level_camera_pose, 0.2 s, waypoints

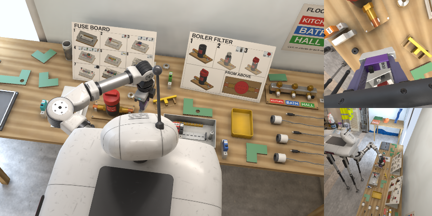R -18 1223 851, 0 100 0, 38 0 92, 44. Base. Camera 2237, 4 83 56, 100 -5 0
R495806463500600500538500592044 B500500500

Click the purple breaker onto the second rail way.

R506801459500600500532500595034
